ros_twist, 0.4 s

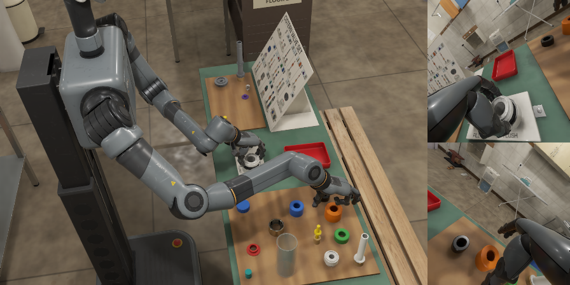R 695 -268 78, 0 0 -100, 100 -1 0, 96, tips 17 -13 122, 29 106 124, 6 107 124, -13 40 67. L 479 -9 50, 0 1 -100, -92 -39 0, 52, tips 17 -13 124, 27 -83 125, 6 -81 124, -13 -40 65. Base. Camera 282 -1166 1310, 4 71 -70, 99 -14 -8

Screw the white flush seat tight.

right_twist: {linear: {x: 0.000, y: 0.000, z: 0.000}, angular: {x: 0.00, y: 0.00, z: 0.00}}
right_gripper: {position: 0.096}
right_thumb: {thumb_x: 0.000, thumb_y: 0.000, thumb_z: 0.000}
right_index: {index_x: 0.000, index_y: 0.000, index_z: 0.000}
right_middle: {middle_x: 0.000, middle_y: 0.000, middle_z: 0.000}
right_ring: {ring_x: 0.000, ring_y: 0.000, ring_z: 0.000}
left_twist: {linear: {x: 0.005, y: 0.000, z: -0.001}, angular: {x: 0.00, y: 0.02, z: -1.02}}
left_gripper: {position: 0.036}
left_thumb: {thumb_x: 0.001, thumb_y: -0.015, thumb_z: -0.004}
left_index: {index_x: -0.002, index_y: 0.014, index_z: -0.001}
left_middle: {middle_x: 0.000, middle_y: 0.015, middle_z: -0.002}
left_ring: {ring_x: 0.000, ring_y: 0.000, ring_z: -0.007}
cmd_vel: {linear: {x: 0.000, y: 0.000}, angular: {z: 0.000}}
